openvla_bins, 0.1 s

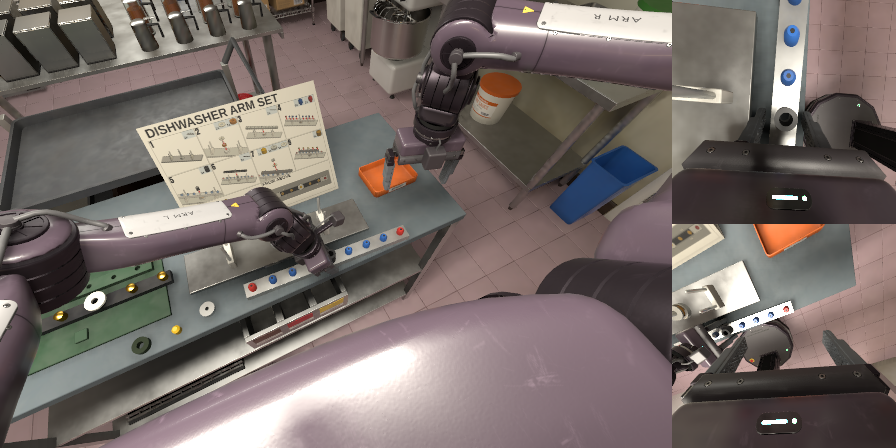R 163 -91 594, 0 54 84, 99 -12 7, 110. L -18 91 734, 35 37 86, 39 78 -49, 52. Base. Camera 1478, 0 -53 -85

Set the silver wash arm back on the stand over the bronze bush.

128 128 128 128 128 128 255 128 128 128 128 128 129 120 128 128 128
